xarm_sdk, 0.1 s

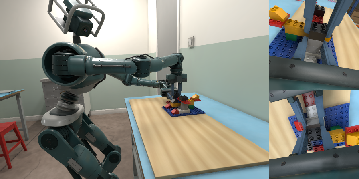R 572 29 102, 0 1 -100, 99 14 0, 31. L 571 41 66, 13 -96 -26, -99 -14 0, 31. Base. Camera 319 -847 325, 1 98 -21, 100 -2 -5
right.set_servo_cartesian([572.4, 28.9, 102.3, 179.9, -0.3, 98.1])
right.set_gripper_position(236)
left.set_servo_cartesian([570.8, 40.9, 66.2, 179.3, -75.0, -81.6])
left.set_gripper_position(241)
base.move(0.0, 0.0, 0.0)

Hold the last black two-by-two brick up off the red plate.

right.set_servo_cartesian([573.3, 28.3, 106.9, 179.9, -0.3, 98.1])
right.set_gripper_position(0)
left.set_servo_cartesian([570.7, 41.0, 65.1, 179.4, -75.0, -81.7])
left.set_gripper_position(0)
